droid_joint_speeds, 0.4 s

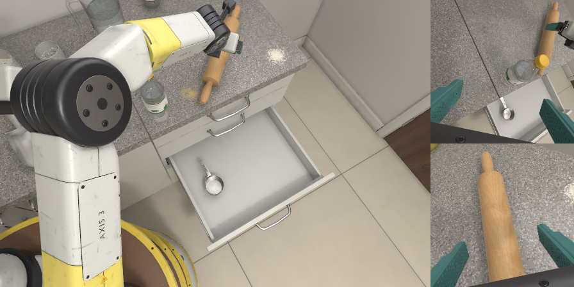R joints -26 54 -43 78 54 26 143, 857 -149 500, 59 -1 -80, -1 -100 0, 99. L joints 10 -16 21 131 3 32 -162, 480 79 701, 54 -18 -82, 10 -96 27, 110. Camera 277 -268 1150, 37 7 -93, 27 -96 3

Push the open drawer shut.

[0.58, -0.57, 0.65, 0.61, 0.23, -0.27, -1.16, 0.22, 0.00, 0.00, 0.00, 0.00, 0.00, 0.00, 0.00, 0.00]
